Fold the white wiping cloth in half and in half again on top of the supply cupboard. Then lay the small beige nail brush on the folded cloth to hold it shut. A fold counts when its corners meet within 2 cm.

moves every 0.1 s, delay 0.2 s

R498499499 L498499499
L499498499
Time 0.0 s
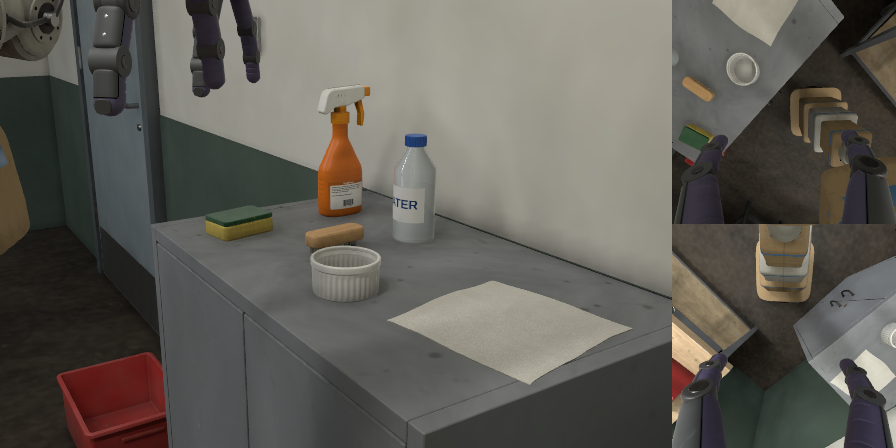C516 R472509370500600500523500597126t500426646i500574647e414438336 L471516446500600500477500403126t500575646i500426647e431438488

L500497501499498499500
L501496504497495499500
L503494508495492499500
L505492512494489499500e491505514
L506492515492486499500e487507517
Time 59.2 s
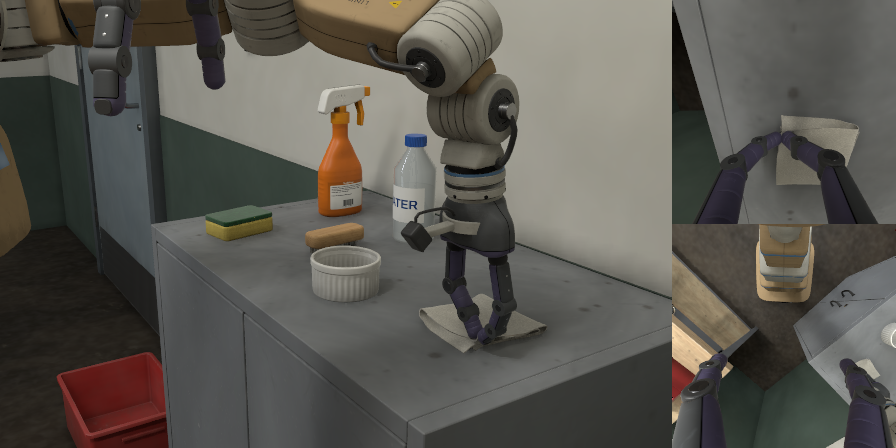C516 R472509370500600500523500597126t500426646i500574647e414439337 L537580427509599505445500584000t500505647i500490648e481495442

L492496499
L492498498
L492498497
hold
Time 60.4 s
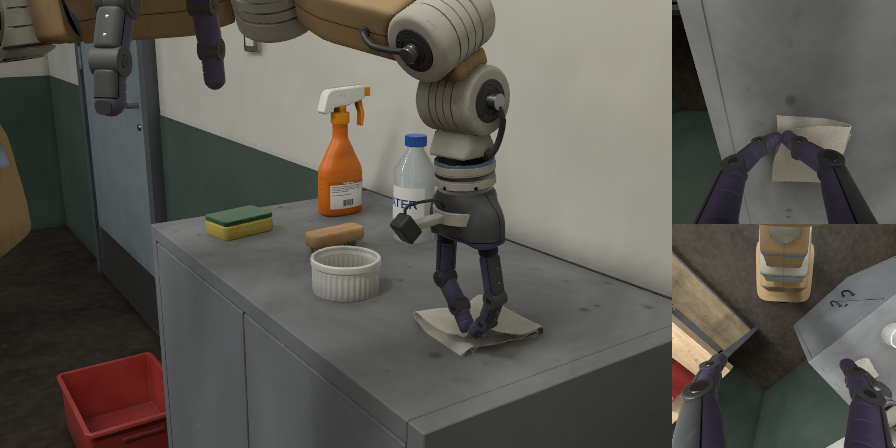C516 R473509370500600500523500597126t500426646i500574647e414439337 L535576426509599505445500584000t500505647i500490648e482491446

L503486503
L503487504
L503488504
L502489503e497499489
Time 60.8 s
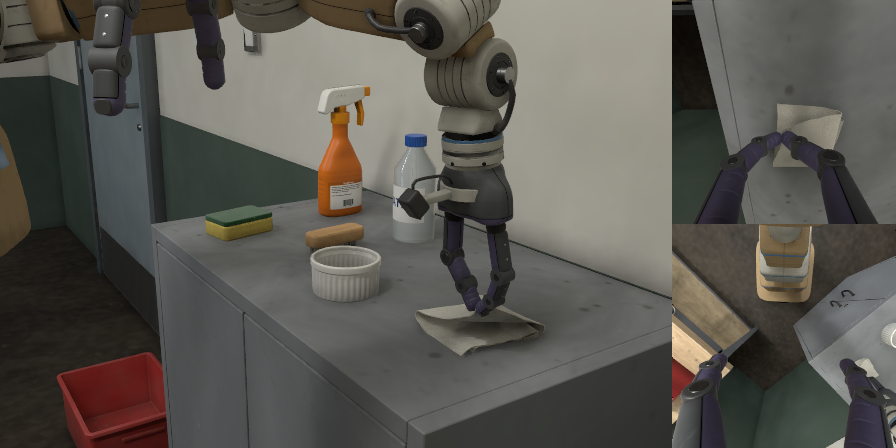C516 R473509370500600500523500597126t500426646i500574647e414439337 L537571428509599505445500584000t500505647i500490648e481489444

L500493501e499499493
hold
hold
hold
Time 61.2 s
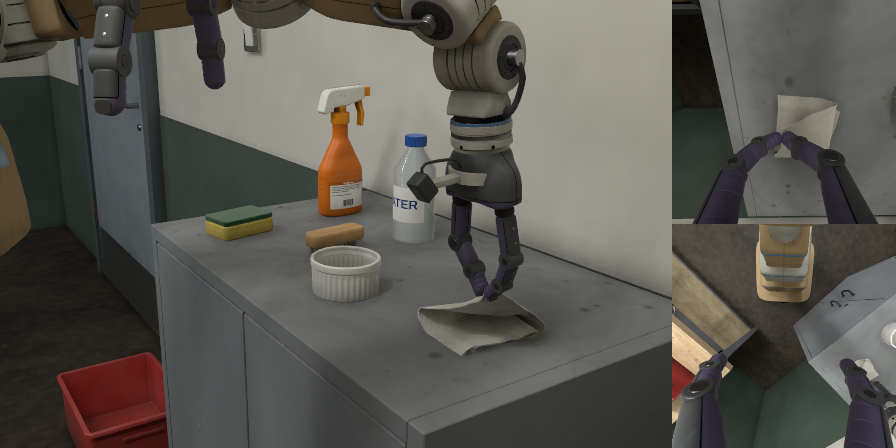C516 R472509370500600500523500597126t500426646i500574647e414438337 L538568429508599505445500584000t500505647i500490648e481488442

hold
L493505498
L489513495
L488516494
L490516495
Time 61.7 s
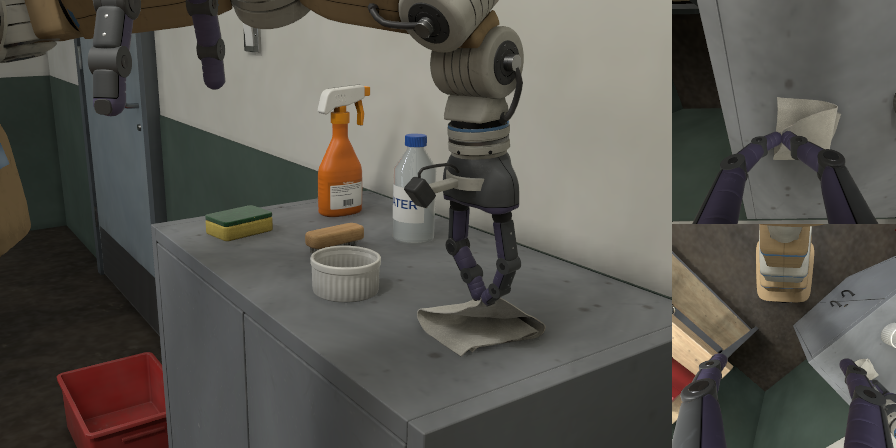C516 R472509370500600500523500597126t500426646i500574647e414438337 L537571428509599506445500584000t500505647i500490648e481489444

L493515496
L495512497
L496506498
hold
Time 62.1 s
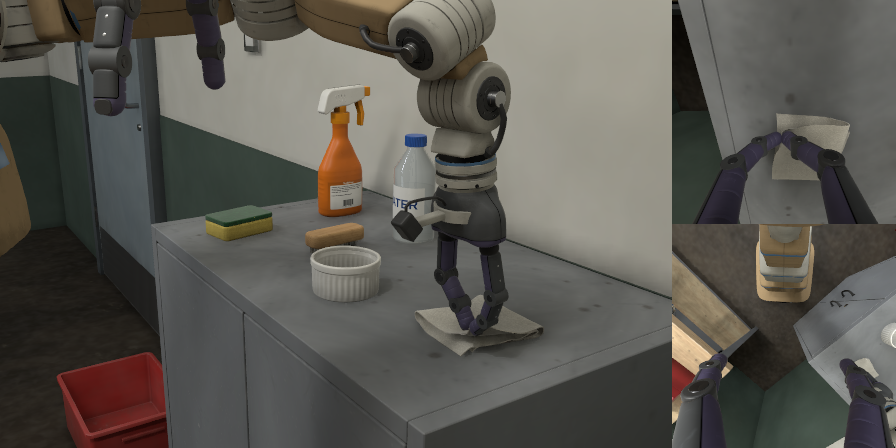C516 R473509370500600500523500597126t500426646i500574647e414438337 L534578426509599506445500584000t500505647i500490648e482492446

L498498500
hold
Lt500489495
Lt500499497i500506496
Lt500518500i500488499
Lt500529499i500475499
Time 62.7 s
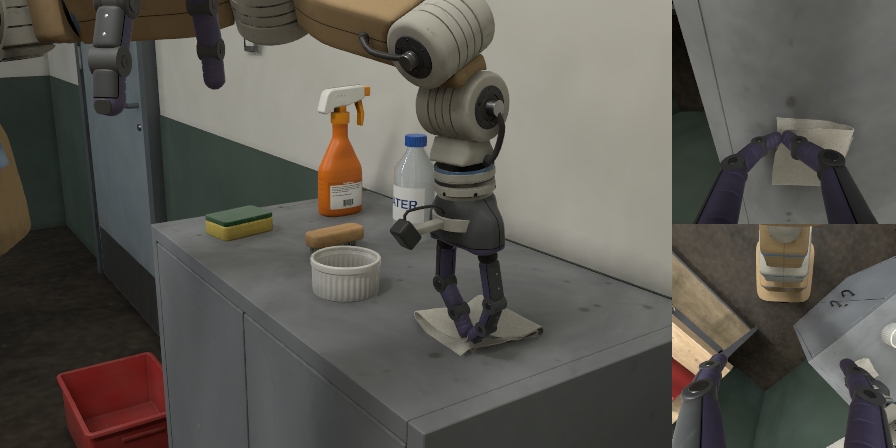C516 R473509370500600500523500597126t500426646i500574647e414438337 L534579426509599505445500584000t500506647i500491647e482492446

Lt500526500i500474500
Lt500516499
Lt500506499
hold
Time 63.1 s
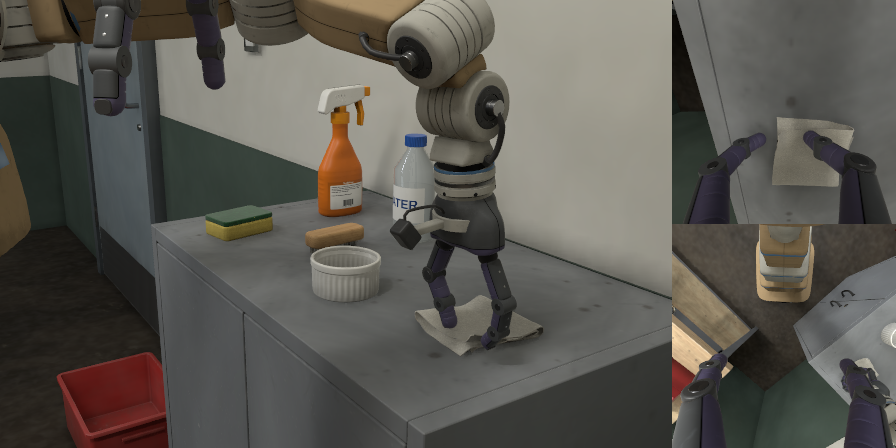C516 R472509370500600500523500597126t500426646i500574647e414438337 L534579426509599505445500584051t500534646i500467647e482492446

hold
hold
L497497500
L497489500
L496482500
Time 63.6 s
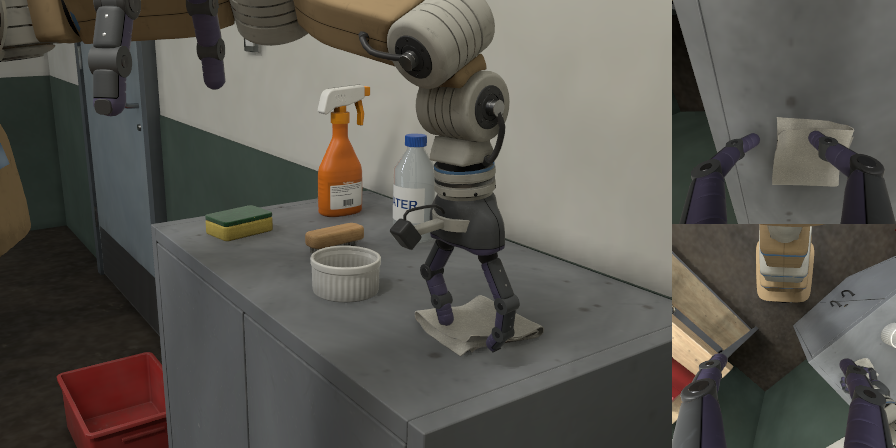C516 R473509370500600500523500597126t500426646i500574647e414438337 L534579426509599505445500584056t500536646i500464647e482492446

L490482502501500500500
L484487504501500499500
L479493506501500499500
L478496506501500499500
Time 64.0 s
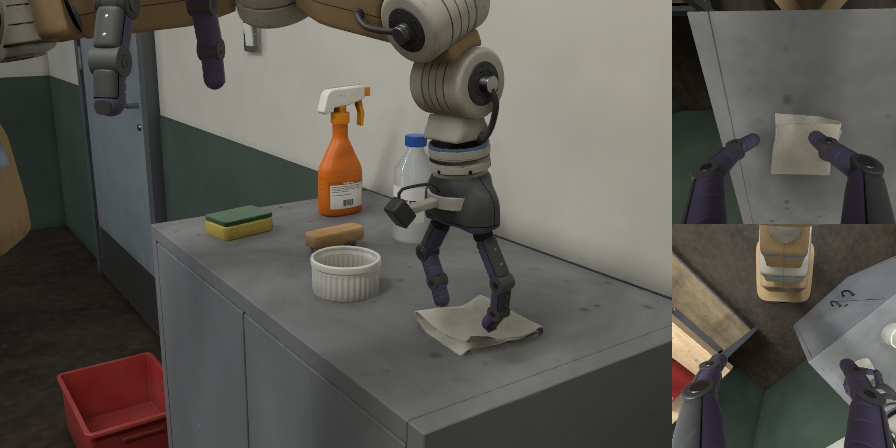C516 R472509370500600500523500597126t500426646i500574647e414438337 L531572427510599506445500584056t500536646i500464647e481487451

L479498505501500499500e498493517
L482498504501500499500e497489511
L488499502
hold
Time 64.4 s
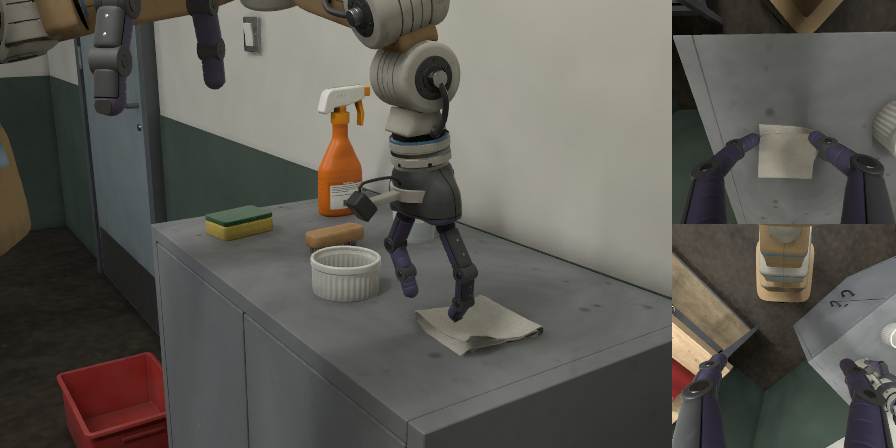C516 R472509370500600500523500597126t500426646i500574647e414438336 L523572429512599508445500584056t500536646i500464647e480483460

hold
hold
L498498499
hold
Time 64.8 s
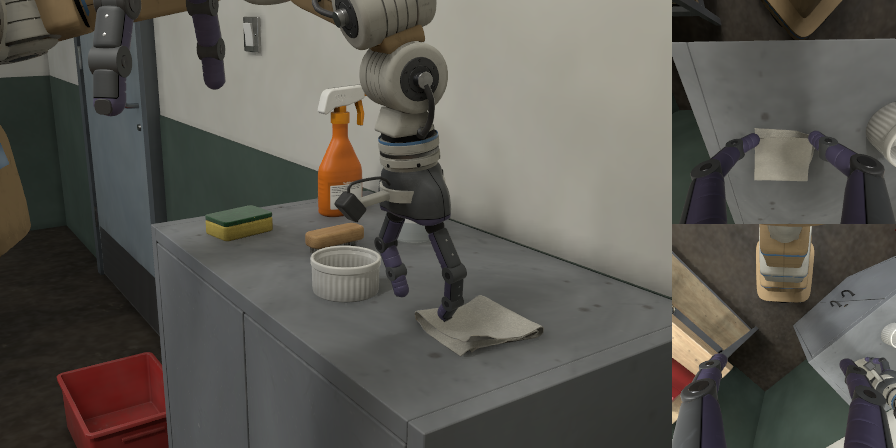C516 R473509370500600500523500597126t500426646i500574647e414438337 L522572430512599508445500584056t500536646i500464647e480483461

hold
L499498499
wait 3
L499507501500503500500
L500515503501507500500
L501518504501507500500
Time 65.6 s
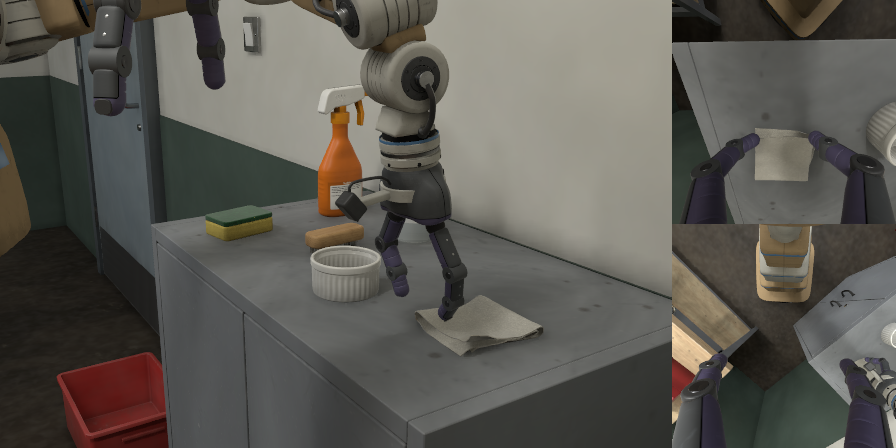C516 R472509370500600500523500597126t500426646i500574647e414438337 L522572429512599508446500584056t500536646i500464647e480484461

L501516503501506500500
L500513501
L499509500500502500500
L500504500
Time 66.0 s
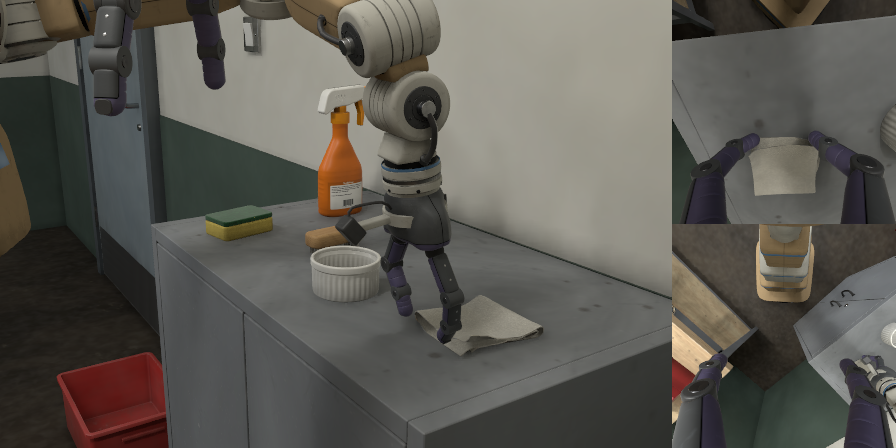C516 R473509370500600500523500597126t500426646i500574647e414438337 L523581431512599508454498589056t500536646i500464647e481488460

L503500502
L505500503
L505500503
L504500502
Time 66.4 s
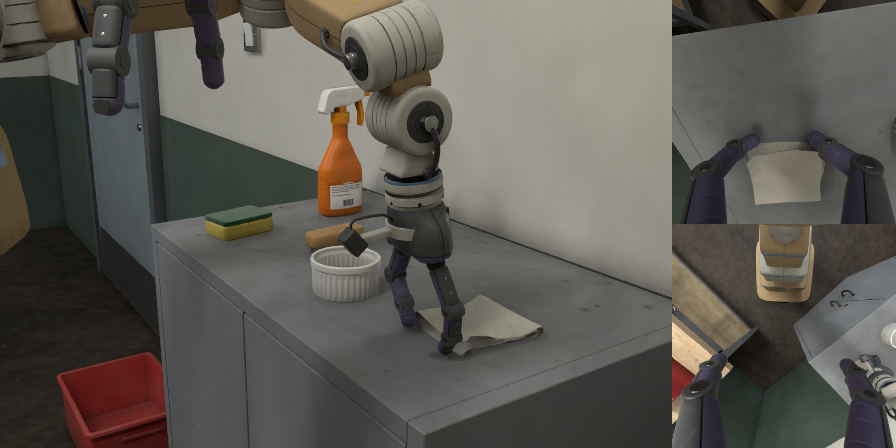C516 R472509370500600500523500597126t500426646i500574647e414438337 L524582432512599507455499589055t500536646i500465646e481489460

L504499502i500499501
hold
L500500501
Li500498501
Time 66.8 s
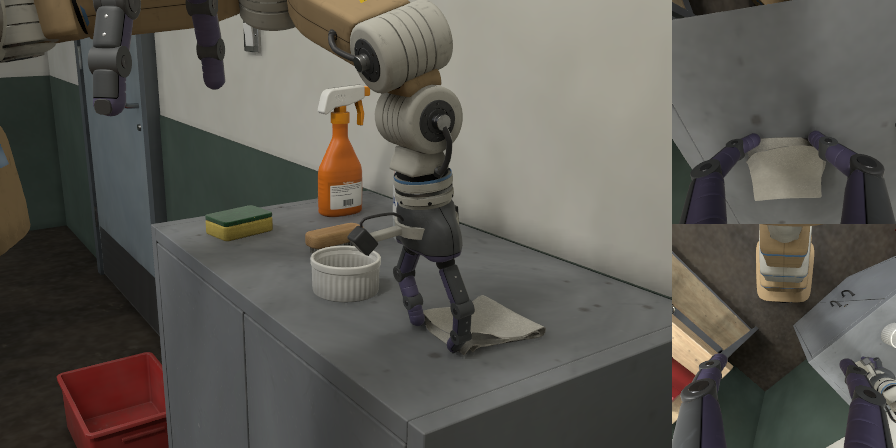C516 R472509370500600500523500597126t500426646i500574647e414439337 L527582433512599507455499589055t500536646i500465646e482489459

hold
L498498500
L499489500
L500479498500498500500
L502476493499496501500i500500499
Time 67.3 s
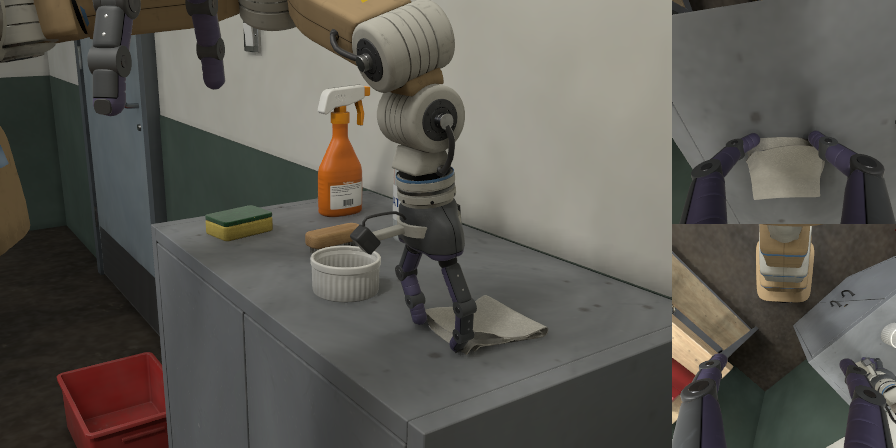C516 R473509370500600500523500597126t500426646i500574647e414439337 L527581433512599507455499589056t500536646i500463647e481489459

L505479488499494501500i500501499
L507484486499493501500
L506489487498494501500
L503495493499496501500
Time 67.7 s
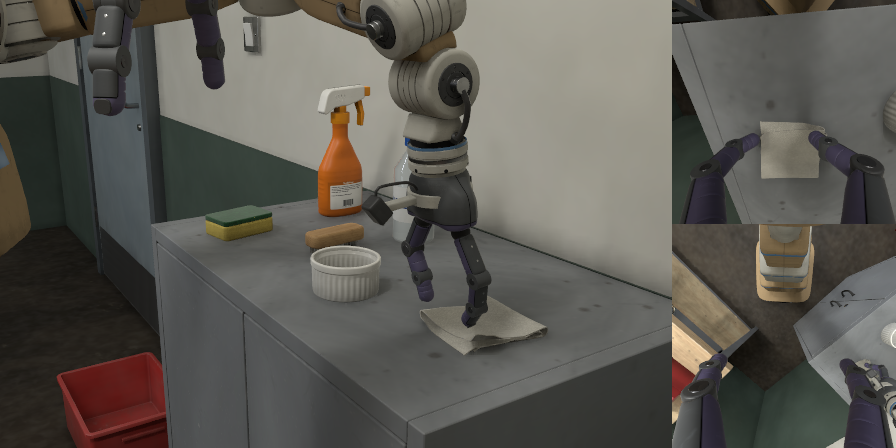C516 R472509370500600500523500597126t500426646i500574647e414438336 L530572429510599506448500585056t500536646i500464646e481485454

hold
L498498499
hold
L497497501
